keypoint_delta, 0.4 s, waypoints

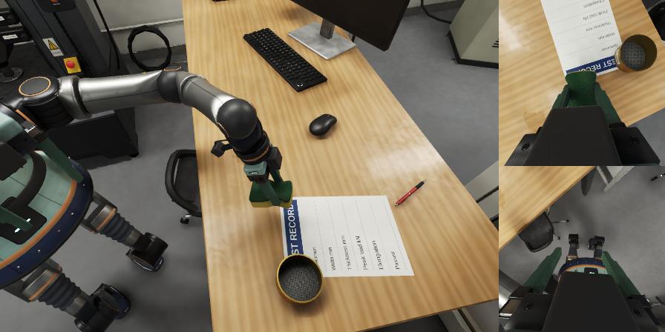R -302 341 185, 0 100 0, -49 0 -87, 80. L 57 530 300, 36 93 -9, -21 -2 -98, 44. Camera 647, -1 82 57, 100 1 0

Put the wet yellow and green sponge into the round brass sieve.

R500500500 L523507429534479486543477475
